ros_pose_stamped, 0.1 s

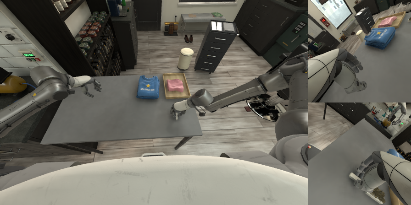R 433 -179 17, 0 0 -100, 9 100 0, 9, tips 16 36 134, 25 62 136, 6 61 135, -12 60 131. L 533 337 185, 0 0 -100, -86 50 0, 35, tips 14 -26 134, 25 -77 135, 6 -77 136, -11 -77 131. Base. Camera 125 -3 682, 54 -3 -84, -5 -100 0
right_pose: {position: {x: 0.4333, y: -0.1795, z: 0.0169}, orientation: {x: -0.045, y: -0.999, z: 0.001, w: 0.001}}
right_gripper: {position: 0.0091}
right_thumb: {thumb_x: 0.0162, thumb_y: 0.0363, thumb_z: 0.1343}
right_index: {index_x: 0.0252, index_y: 0.0618, index_z: 0.1358}
right_middle: {middle_x: 0.0062, middle_y: 0.0613, middle_z: 0.1353}
right_ring: {ring_x: -0.0117, ring_y: 0.0601, ring_z: 0.1310}
left_pose: {position: {x: 0.5331, y: 0.3369, z: 0.1847}, orientation: {x: 0.498, y: -0.867, z: 0.001, w: 0.002}}
left_gripper: {position: 0.0350}
left_thumb: {thumb_x: 0.0144, thumb_y: -0.0255, thumb_z: 0.1343}
left_index: {index_x: 0.0248, index_y: -0.0769, index_z: 0.1351}
left_middle: {middle_x: 0.0065, middle_y: -0.0766, middle_z: 0.1356}
left_ring: {ring_x: -0.0112, ring_y: -0.0769, ring_z: 0.1311}
base: {forward: 0.0000, left: 0.0000, turn_left: 0.000}

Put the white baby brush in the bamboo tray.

right_pose: {position: {x: 0.4332, y: -0.1797, z: 0.0226}, orientation: {x: -0.045, y: -0.999, z: 0.001, w: 0.001}}
right_gripper: {position: 0.0000}
right_thumb: {thumb_x: 0.0180, thumb_y: 0.0540, thumb_z: 0.1285}
right_index: {index_x: 0.0231, index_y: 0.0520, index_z: 0.1315}
right_middle: {middle_x: 0.0067, middle_y: 0.0565, middle_z: 0.1333}
right_ring: {ring_x: -0.0116, ring_y: 0.0580, ring_z: 0.1301}
left_pose: {position: {x: 0.5331, y: 0.3369, z: 0.1848}, orientation: {x: 0.498, y: -0.867, z: 0.001, w: 0.003}}
left_gripper: {position: 0.0347}
left_thumb: {thumb_x: 0.0146, thumb_y: -0.0253, thumb_z: 0.1343}
left_index: {index_x: 0.0249, index_y: -0.0772, index_z: 0.1350}
left_middle: {middle_x: 0.0064, middle_y: -0.0765, middle_z: 0.1356}
